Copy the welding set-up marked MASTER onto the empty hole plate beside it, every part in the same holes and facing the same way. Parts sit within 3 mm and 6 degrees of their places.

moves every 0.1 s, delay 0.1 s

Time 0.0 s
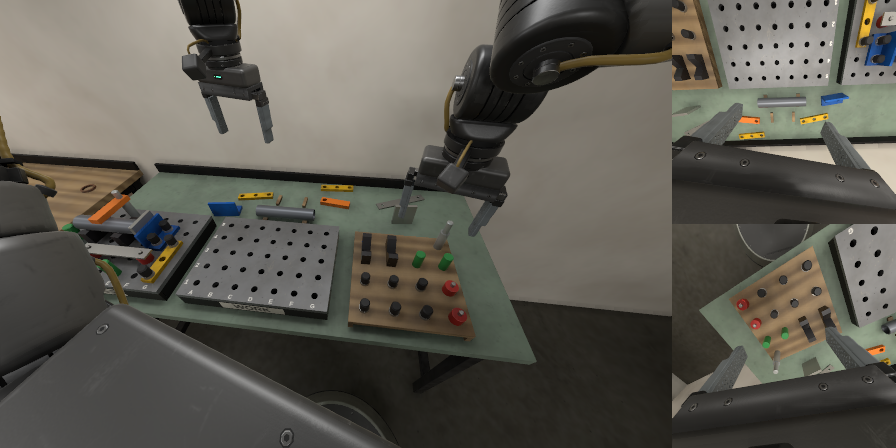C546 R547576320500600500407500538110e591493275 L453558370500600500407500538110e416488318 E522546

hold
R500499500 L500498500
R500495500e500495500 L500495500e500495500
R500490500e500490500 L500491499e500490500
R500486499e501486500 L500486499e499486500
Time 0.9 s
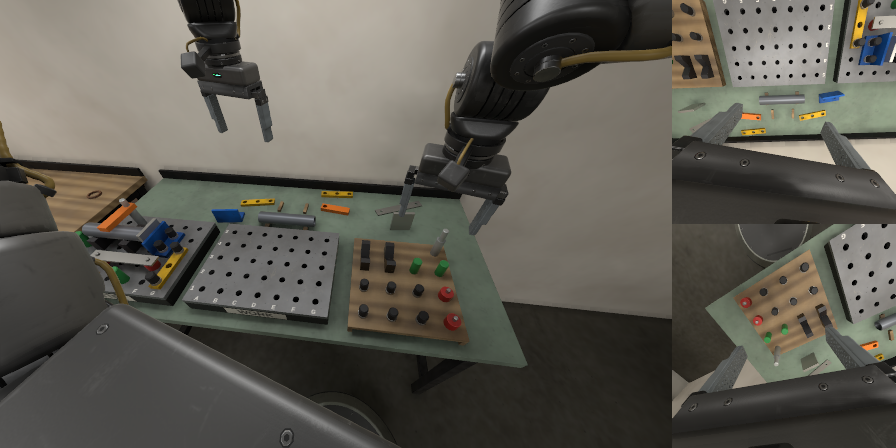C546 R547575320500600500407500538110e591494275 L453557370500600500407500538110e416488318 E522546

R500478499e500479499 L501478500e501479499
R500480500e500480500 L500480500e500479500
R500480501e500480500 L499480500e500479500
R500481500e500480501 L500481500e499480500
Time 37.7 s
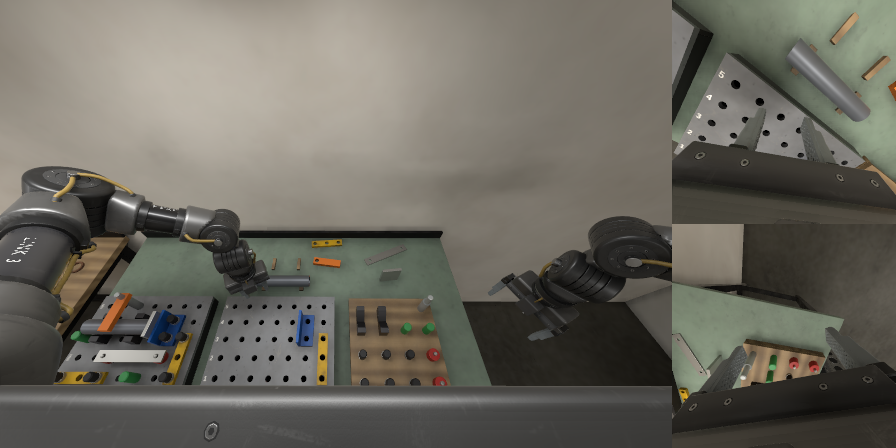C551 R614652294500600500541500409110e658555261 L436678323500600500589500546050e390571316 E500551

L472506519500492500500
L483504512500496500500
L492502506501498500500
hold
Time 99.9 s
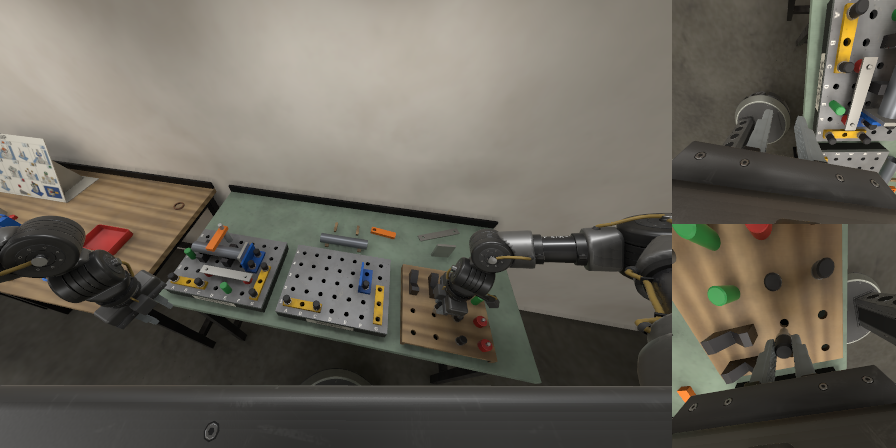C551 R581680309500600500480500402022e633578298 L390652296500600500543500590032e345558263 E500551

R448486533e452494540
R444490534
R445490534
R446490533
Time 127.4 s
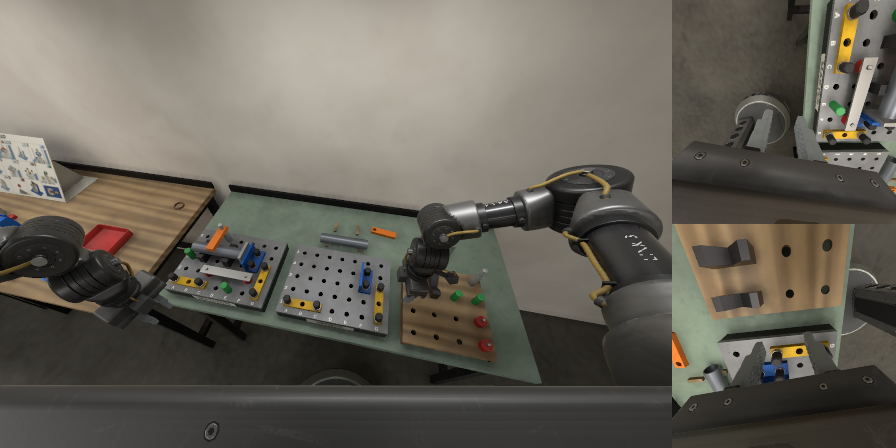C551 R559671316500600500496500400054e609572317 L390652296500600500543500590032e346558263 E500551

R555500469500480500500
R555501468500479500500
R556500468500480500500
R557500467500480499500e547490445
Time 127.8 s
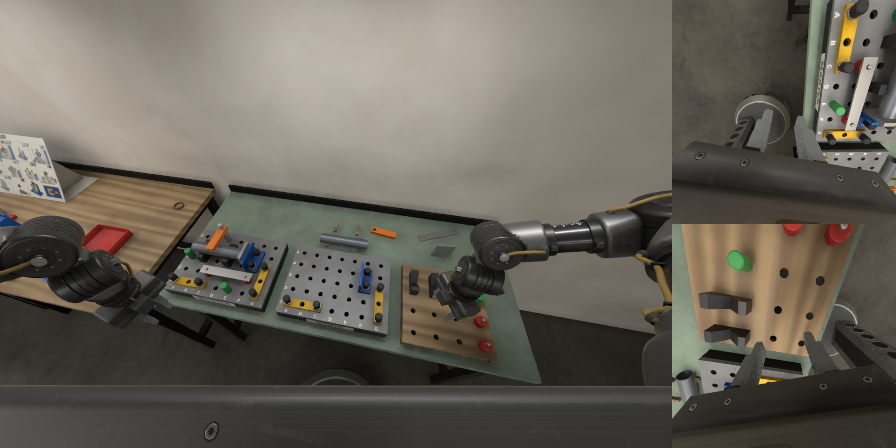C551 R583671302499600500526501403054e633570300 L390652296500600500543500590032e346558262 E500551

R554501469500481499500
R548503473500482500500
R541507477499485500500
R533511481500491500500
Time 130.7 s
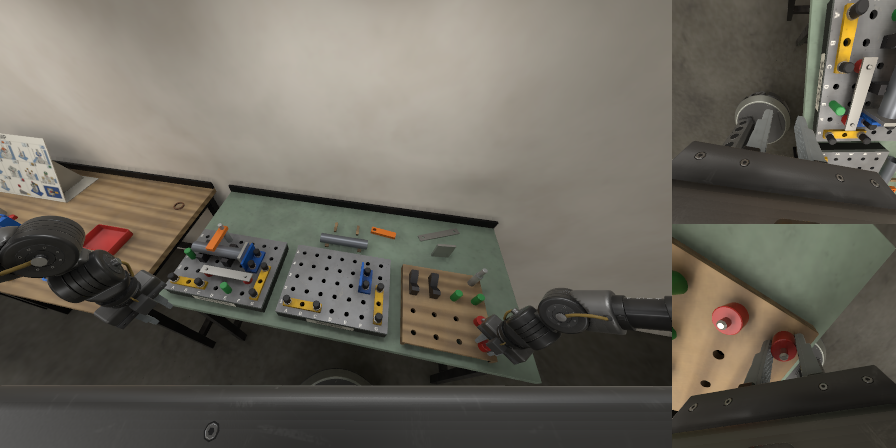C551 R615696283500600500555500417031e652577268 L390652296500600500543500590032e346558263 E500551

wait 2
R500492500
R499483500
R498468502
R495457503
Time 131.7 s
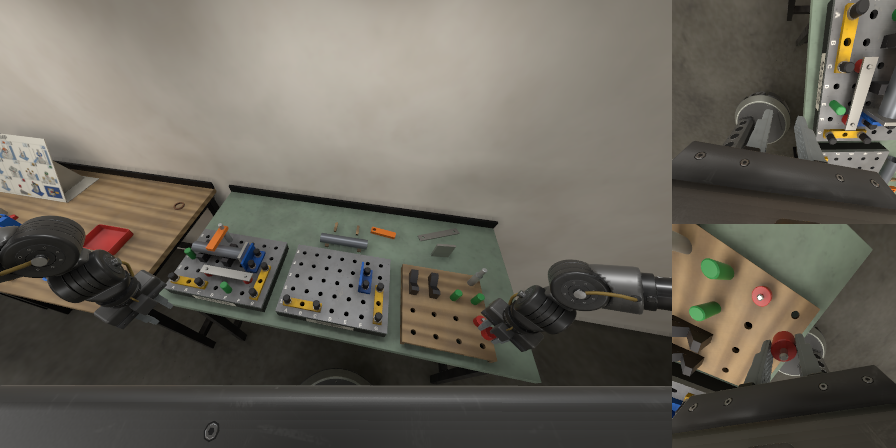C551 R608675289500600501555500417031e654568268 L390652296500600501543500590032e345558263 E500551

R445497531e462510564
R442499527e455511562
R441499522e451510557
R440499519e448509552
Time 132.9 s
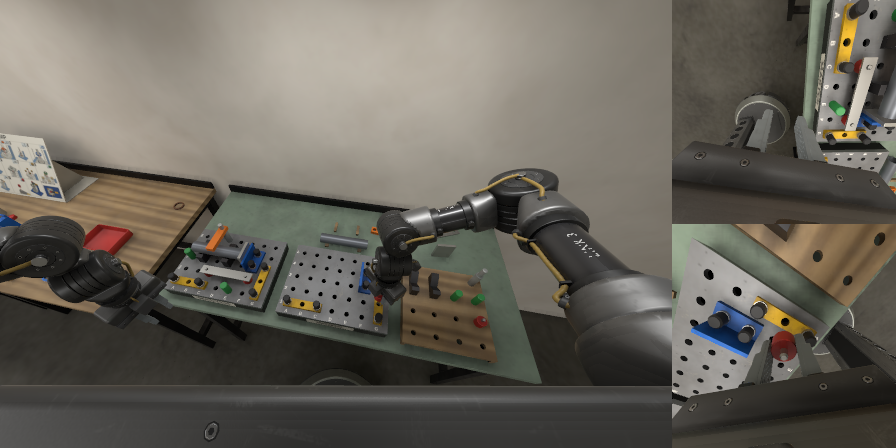C551 R532673315501600500555499417031e589578323 L390652296500600500543500590032e346558263 E500551

R439499513e441501505
R441500513e444501501
R448501511e450501498
R456503509
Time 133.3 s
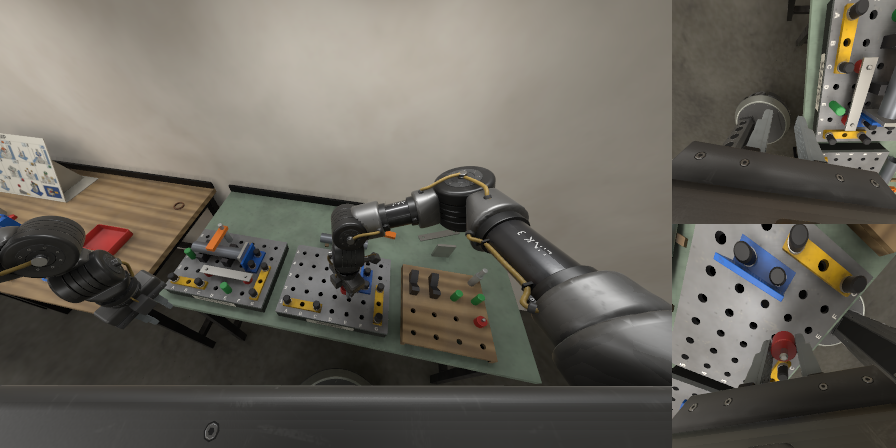C551 R506674320501600500555499417031e564579326 L390652296500600500543500590032e346558263 E500551

R466506507501500501500
R473510506
R480515505
R485519504
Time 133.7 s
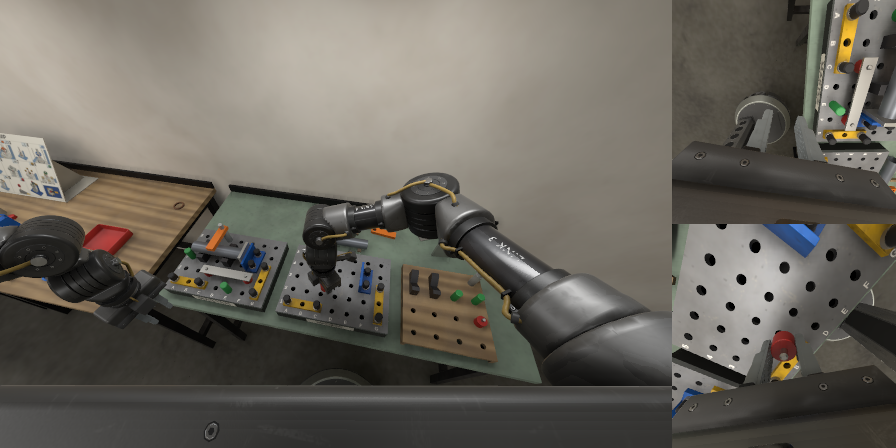C551 R492677324500600500555500417031e548581324 L390652296500600500543500590032e346558263 E500551

R492519502
R497515500
R500507499
R501501500
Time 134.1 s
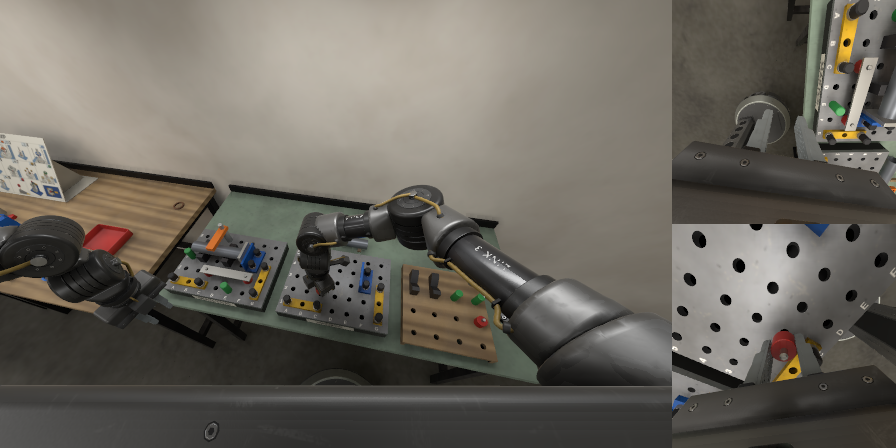C551 R489685324500600500555500417031e543586320 L390652296500600500543500590032e346558263 E500551

hold
hold
hold
R499501500
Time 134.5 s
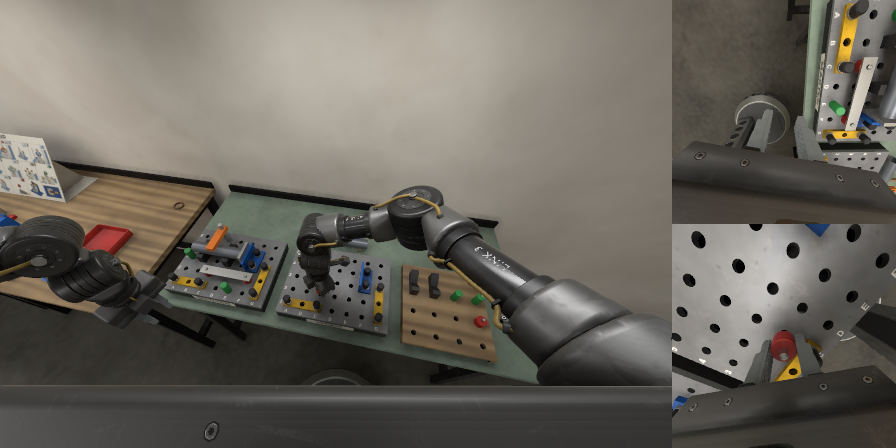C551 R489685324500600500555501417031e542587320 L390652296500600500543500590032e346558263 E500551

R499503499499500500500
R499504498
R500505499
R501506500
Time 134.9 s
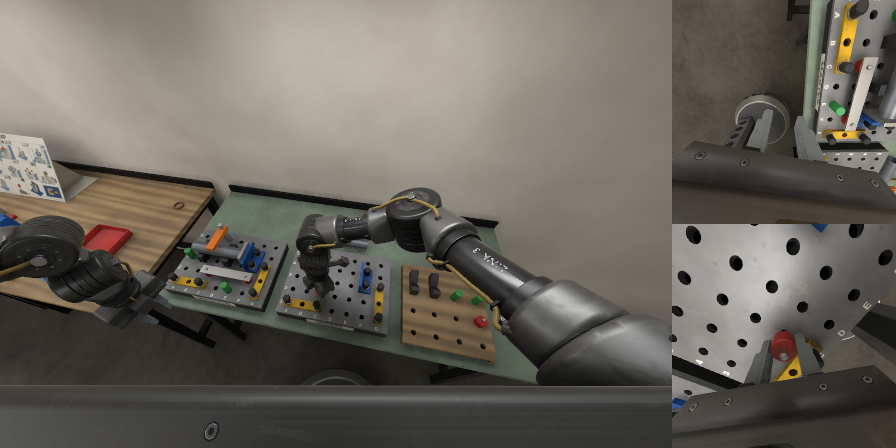C551 R488686324500600499556500417031e542587320 L390652296500600500543500590032e346558263 E500551

R501505500
R500505500
R500505500
R500505500
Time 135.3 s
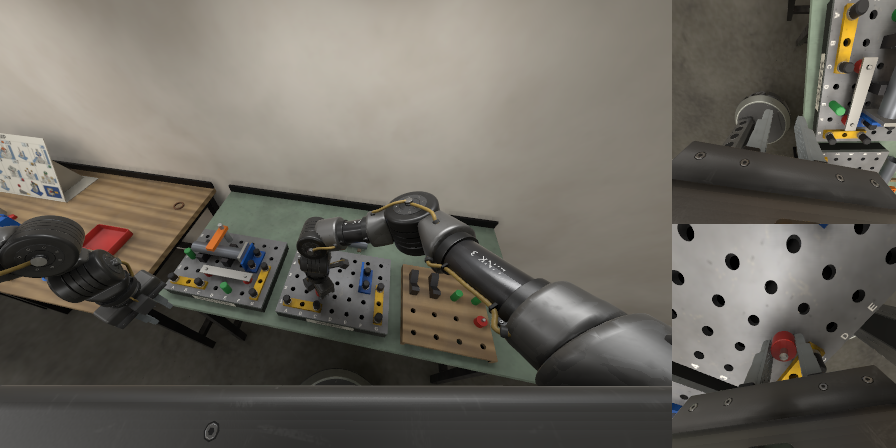C551 R488689324500600499556500417031e541589319 L390652296500600500543500590032e346558263 E500551

R501505500
R501505500
R501505500
R500504500
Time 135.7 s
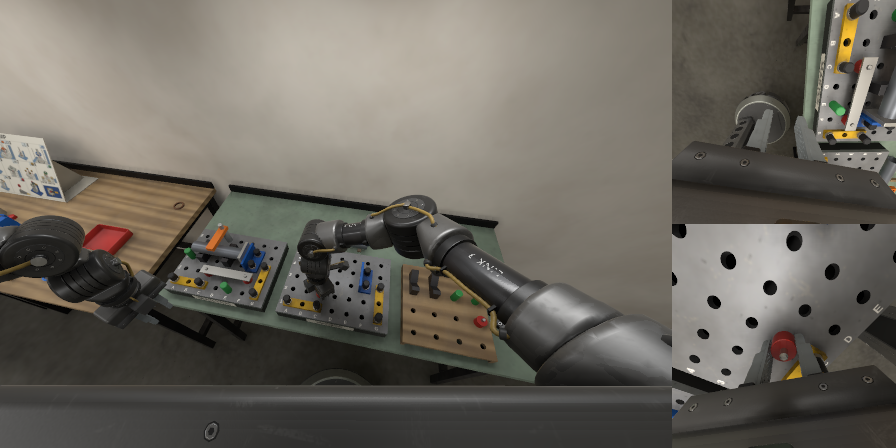C551 R489691324500600499555500417031e541591318 L390652296500600500543500590032e346558263 E500551

R500502500
hold
hold
R500500500
hold
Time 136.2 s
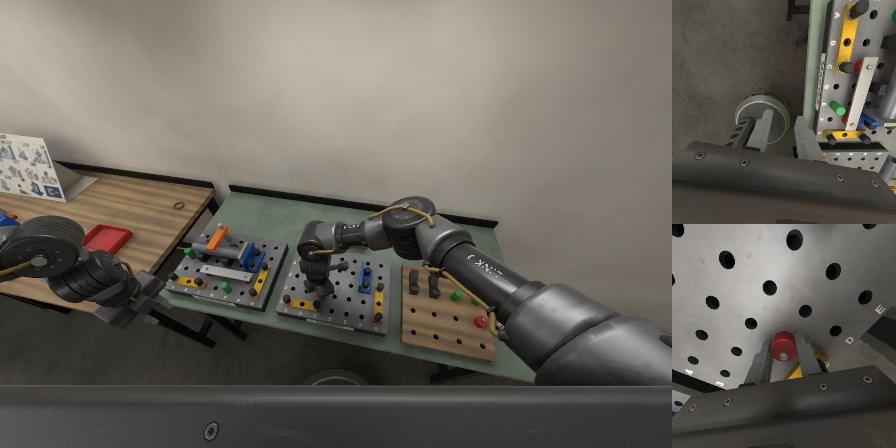C551 R489692324500600500555500417031e540591318 L390652296500600500543500590032e346558263 E500551

hold
hold
R500499500
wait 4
R500500500500500500515
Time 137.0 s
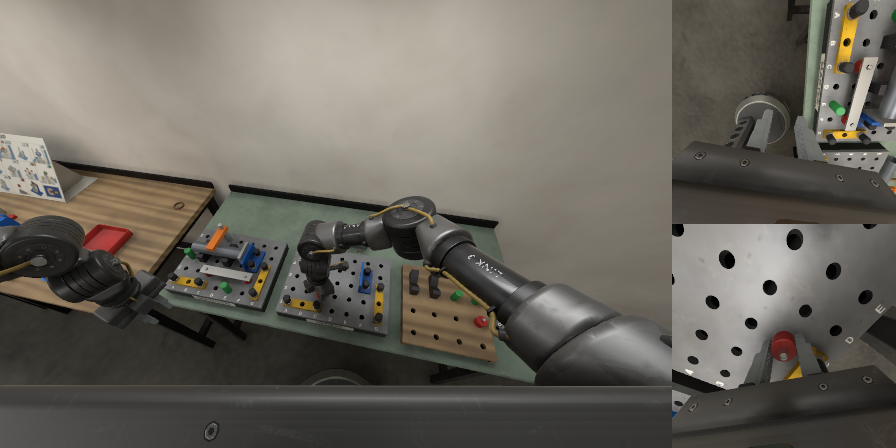C551 R488692324500600499555500417031e541591318 L390652296500600500543500590032e346558263 E500551

R500501500500500500511
hold
R501501500
hold
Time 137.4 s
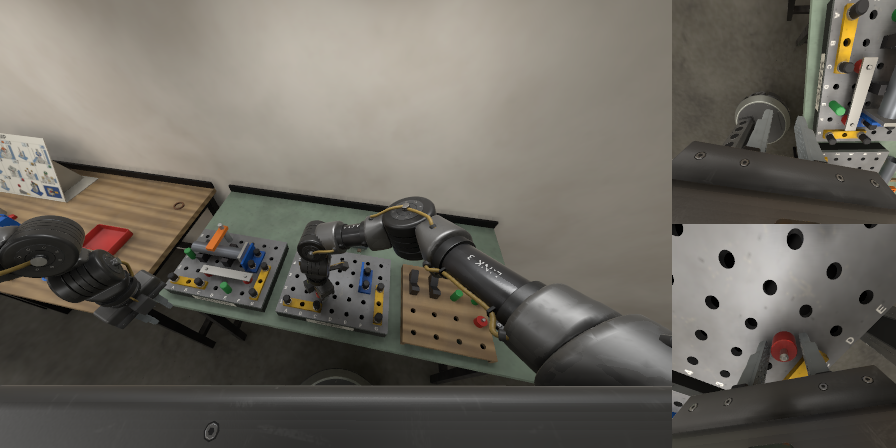C551 R488692324500600499555500417042e540591318 L390652296500600500543500590032e346558263 E500551

hold
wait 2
R500495500
R500488500
R502477500
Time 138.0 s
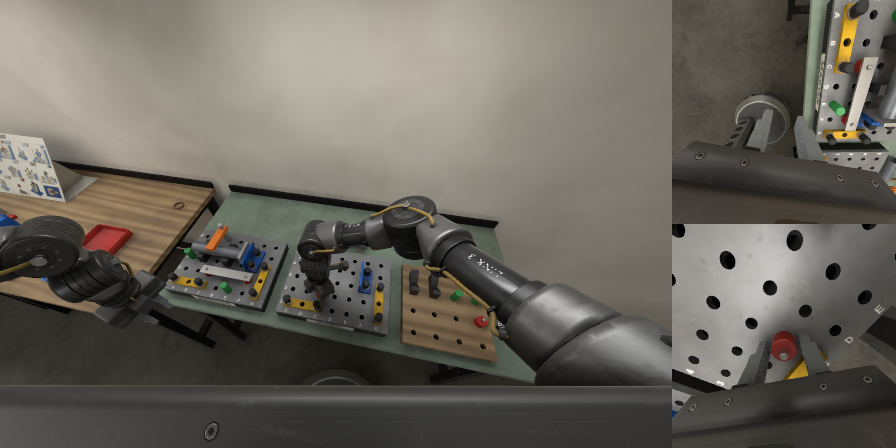C551 R489691324500600500555500417042e541591318 L390652296500600500543500590032e346558263 E500551

R505466499
R515463497500499500512
R530469494e532477515
R545479492500496499500e540476514
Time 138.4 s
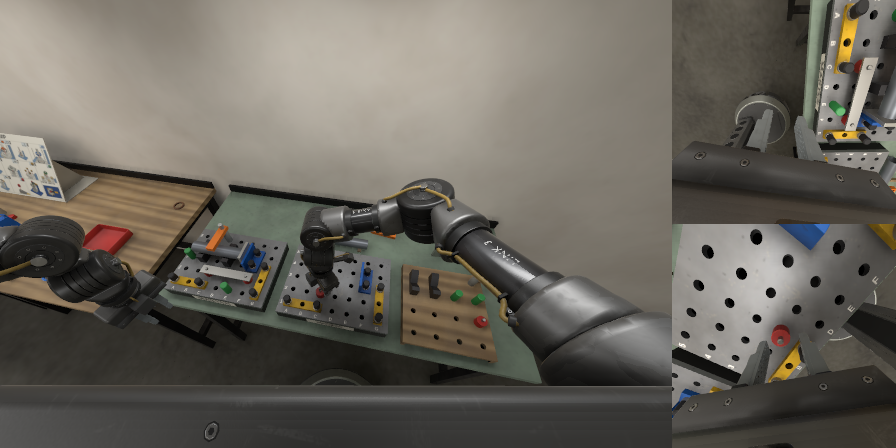C551 R493677323500600500556500417045e547584322 L390652296500600500543500590032e346558263 E500551

R557489490499491499500e549480511
R564496489499488500500e557488506
R566499488499488500500e561491502
R565500488499488500500e562496496
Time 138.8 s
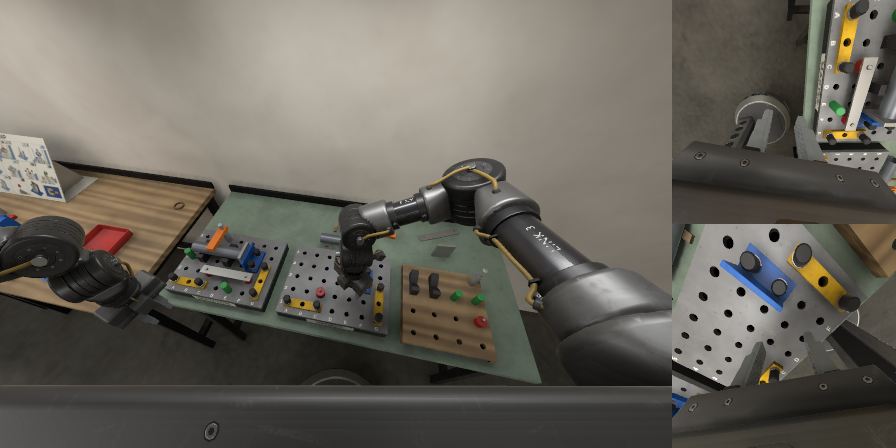C551 R517673319500600500566500425054e567576327 L390652296500600500543500590032e346558263 E500551

R564500488499488500500e563500490
R564500488500487500500
R564500488500487500500
R564500488500487499500
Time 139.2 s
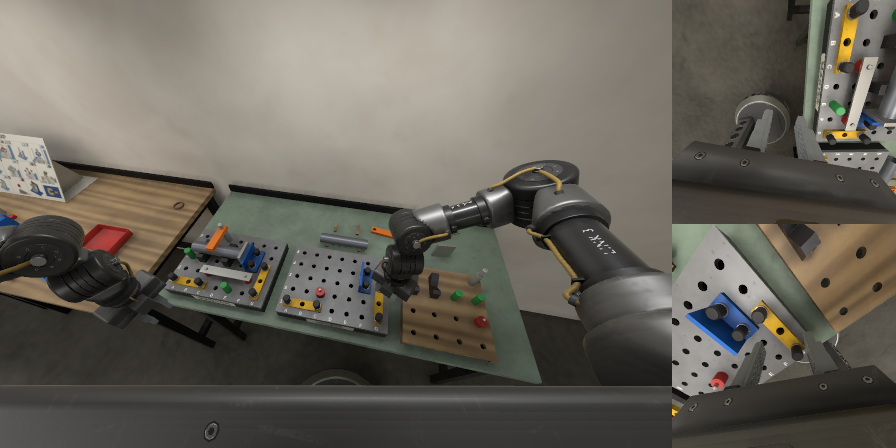C551 R545672314500600500579500439054e594574323 L390651296500600500543500590032e346558262 E500551

R564501488499486499500
R564500489499486500500e560489466
R563500489500487500500e559487461
R563500489500488500500e554488456
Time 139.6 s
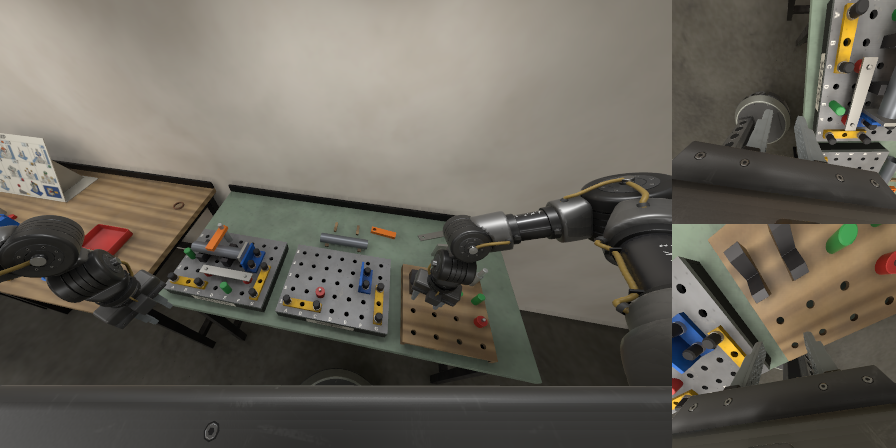C551 R572672309500600500590500456054e621571310 L390651296500600500543500590032e346558262 E500551

R564500488500488500500
R562500488500488500500
R558501489500488500500
R551504491500491500500
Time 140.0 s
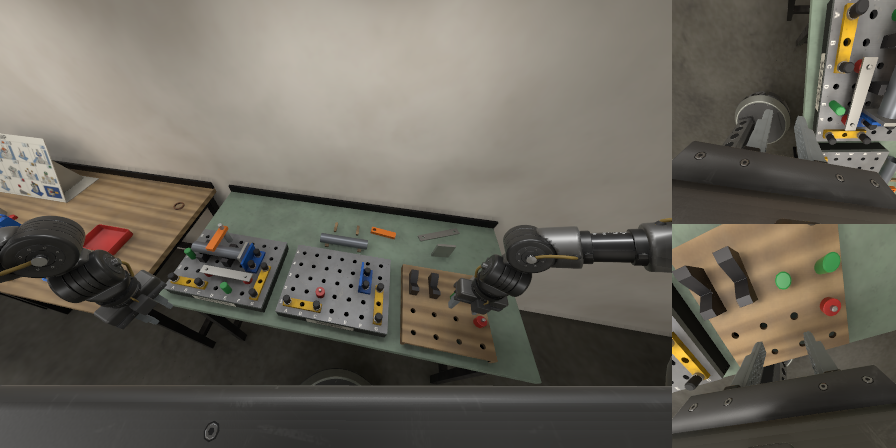C551 R599673304500600500596500473054e643566290 L390652296500600500543500590032e345558263 E500551

R541507493500494500500
R532513495
R524520496e506511484
R517522497e502515490
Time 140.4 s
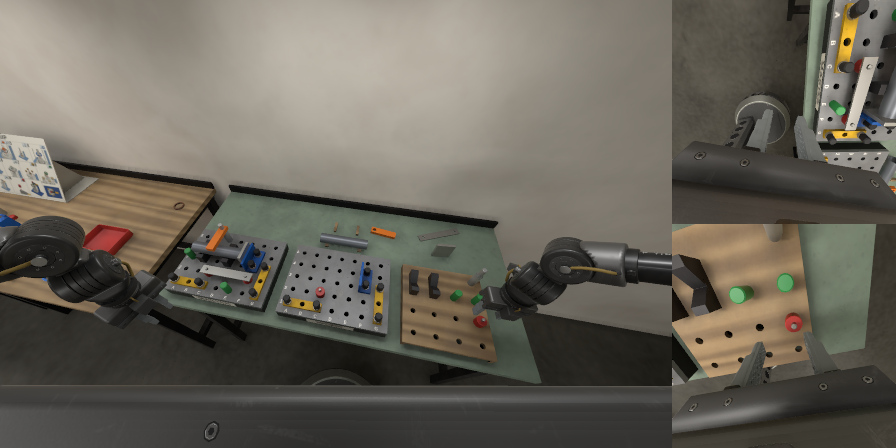C551 R616677301500600499598500480054e652565275 L390652296500600500543500590032e346558263 E500551

R508518498
R502512500
hold
hold
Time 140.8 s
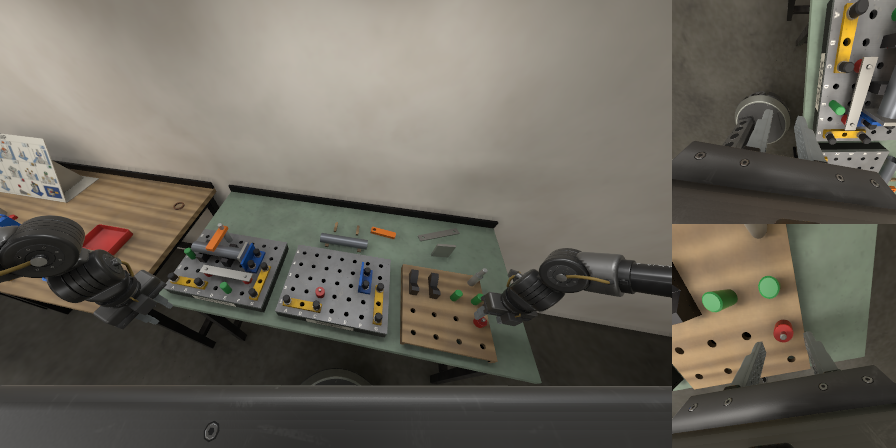C551 R619684300500600499598500480054e652570272 L390652296500600500543500590032e345558263 E500551

hold
hold
hold
R500507500
R500514500
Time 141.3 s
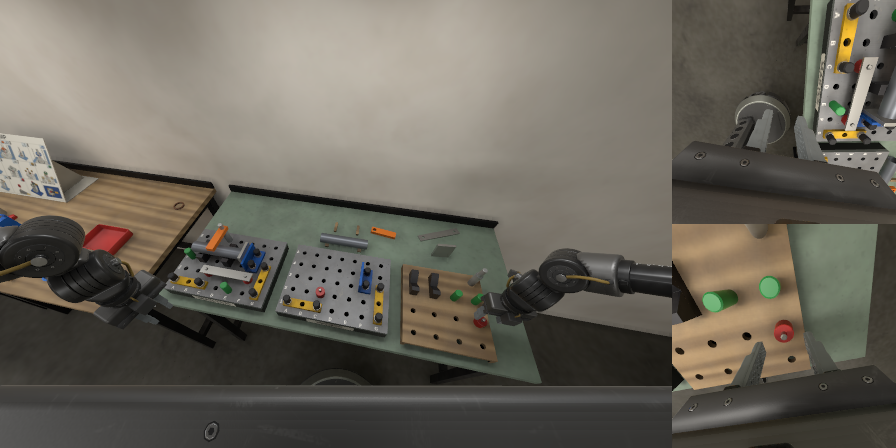C551 R619684300500600500598500480054e652570273 L390652296500600500543500590032e346558263 E500551

R500521500
R499523501
R499520501
R500514500501500499500
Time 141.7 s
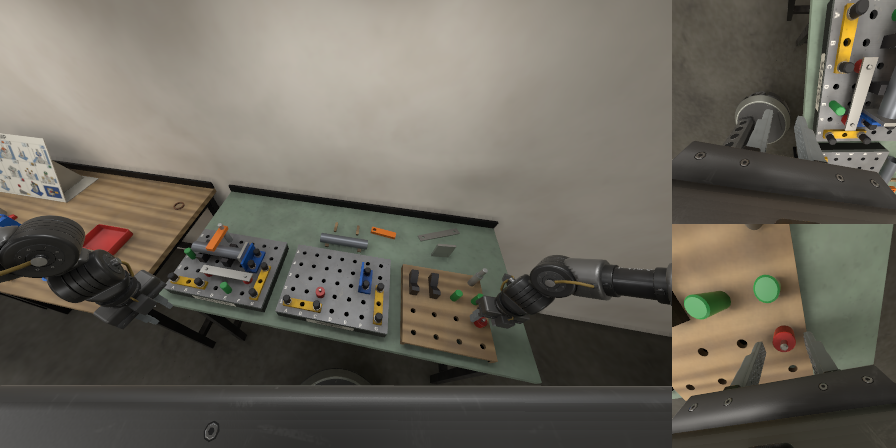C551 R619692301500600499598500480054e650575275 L390652296500600500543500590032e346558263 E500551

R500507500
hold
hold
R500499500500500500464
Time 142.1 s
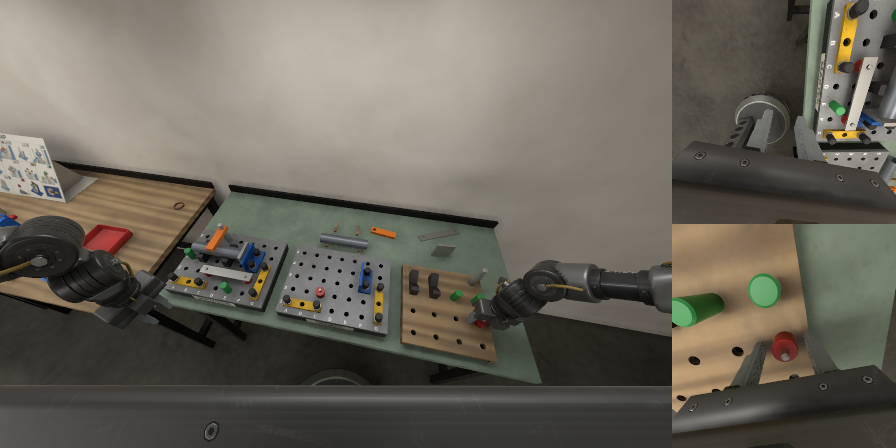C551 R619696301501600500598499480054e648577276 L390652296500600500543500590032e346558263 E500551

hold
hold
hold
R500500500
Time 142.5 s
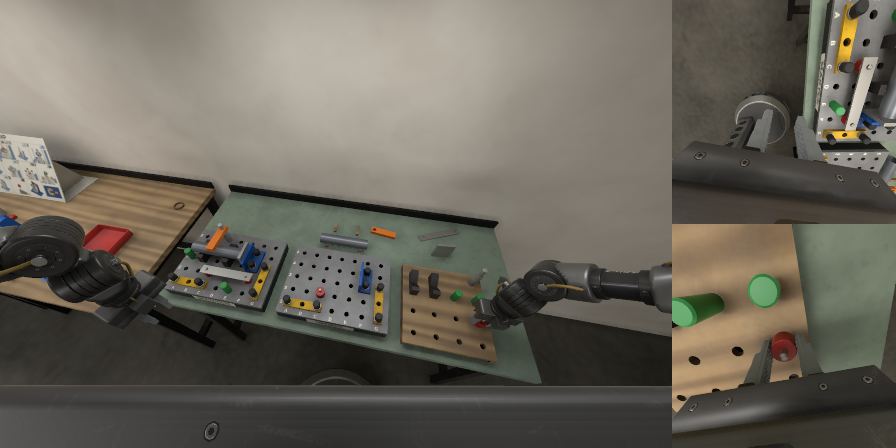C551 R619696301501600500598499480032e648577276 L390652296500600500543500590032e346558263 E500551

hold
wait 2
R500493500
R499483500
R497469500
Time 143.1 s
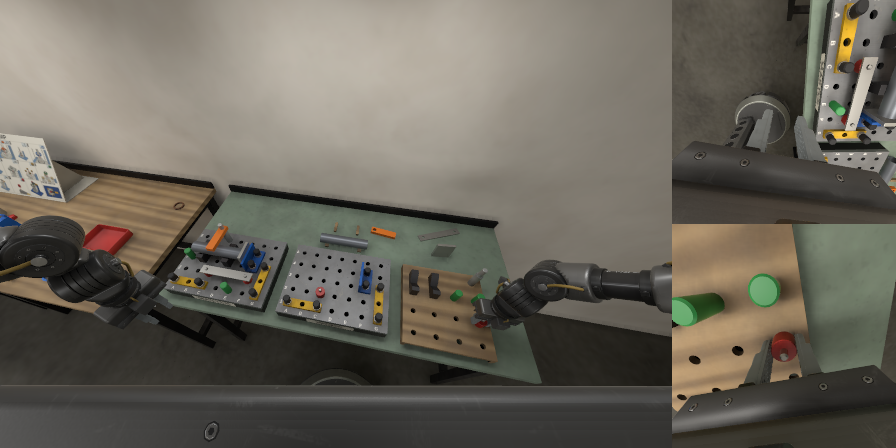C551 R619695301501600500598499480031e649577276 L390652296500600500543500590032e346558263 E500551

R493459500
R481458503e504480501
R468466505e495487516
R454478508e485496532
